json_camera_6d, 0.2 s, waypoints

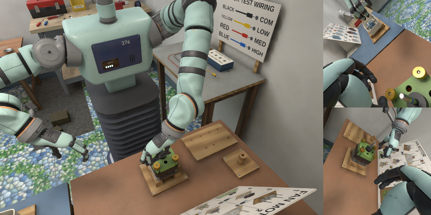R -252 136 550, 5 75 66, 100 2 -9, 65, tips 12 1 104, 20 78 105, 5 79 105. L -14 160 596, 5 75 66, 84 -40 38, 17, tips 14 -19 91, 14 -60 92, 5 -36 62. Base. Camera 664, -5 -75 -66
{"right": {"position": [-0.252, 0.136, 0.550], "rotation": [0.083, -0.663, 0.744, 0.995, 0.019, -0.094], "gripper": 0.065, "thumb": [0.012, 0.001, 0.104], "index": [0.020, 0.078, 0.105], "middle": [0.005, 0.079, 0.105]}, "left": {"position": [-0.014, 0.160, 0.596], "rotation": [-0.544, -0.535, 0.647, 0.837, -0.396, 0.377], "gripper": 0.017, "thumb": [0.014, -0.019, 0.091], "index": [0.014, -0.060, 0.092], "middle": [0.005, -0.036, 0.062]}, "base": [0.000, 0.000, 0.000]}

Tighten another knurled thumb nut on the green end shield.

{"right": {"position": [-0.252, 0.135, 0.550], "rotation": [0.082, -0.662, 0.745, 0.995, 0.018, -0.094], "gripper": 0.066, "thumb": [0.012, 0.001, 0.104], "index": [0.020, 0.079, 0.105], "middle": [0.005, 0.078, 0.105]}, "left": {"position": [-0.015, 0.180, 0.612], "rotation": [-0.543, -0.536, 0.647, 0.839, -0.390, 0.380], "gripper": 0.017, "thumb": [0.014, -0.019, 0.091], "index": [0.014, -0.060, 0.092], "middle": [0.005, -0.036, 0.062]}, "base": [0.000, 0.000, -0.001]}
